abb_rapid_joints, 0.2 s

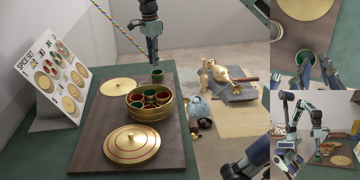R joints 30 40 -25 78 18 66 -78, 435 -410 95, 0 1 -100, 36 -93 0, 21. Torso joints 258. Camera 529 645 567, 0 -87 -50, -99 7 -12
MoveAbsJ [29.7,40.0,-25.1,78.1,17.7,65.9,-78.2], vmax, fine, tool0;
g_MoveTo 21.0;
Set_torso [258.0];

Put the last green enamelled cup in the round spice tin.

MoveAbsJ [29.9,41.2,-24.5,79.3,18.2,63.5,-78.4], vmax, fine, tool0;
g_MoveTo 20.5;
